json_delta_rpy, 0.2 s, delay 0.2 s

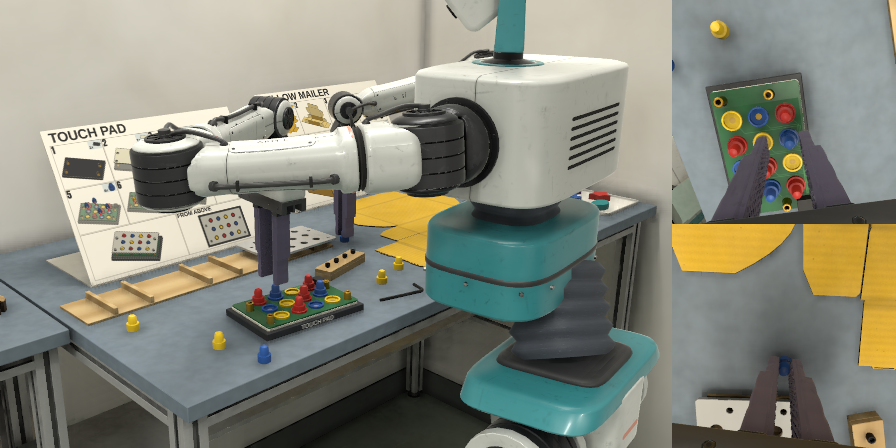R 517 -190 846, 0 0 -100, -97 23 0, 12. L 383 169 891, 0 0 -100, 97 -23 1, 34. Base. Camera -446 1027 1354, 60 -74 -30, -78 -63 0

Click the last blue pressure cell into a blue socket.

{"right": {"grip": 0.00}, "left": {"position": {"x": -19.4, "y": 23.7, "z": 1.5}, "rotation": {"roll": 0.3, "pitch": 0.0, "yaw": -0.5}}}
